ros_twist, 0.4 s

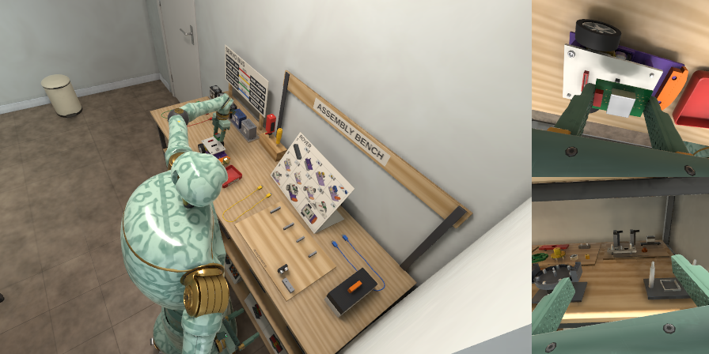R 207 -217 734, 96 26 -7, 27 -94 19, 110. L 284 692 982, -20 -7 -98, 31 -95 1, 55. Base. Camera 53 -538 2033, 28 62 -74, 95 -31 9

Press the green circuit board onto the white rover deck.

right_twist: {linear: {x: 0.000, y: 0.000, z: 0.000}, angular: {x: 0.00, y: 0.00, z: 0.00}}
right_gripper: {position: 0.110}
left_twist: {linear: {x: -0.029, y: 0.032, z: -0.050}, angular: {x: -0.02, y: 0.03, z: -0.07}}
left_gripper: {position: 0.044}
cmd_vel: {linear: {x: 0.000, y: 0.000}, angular: {z: 0.000}}
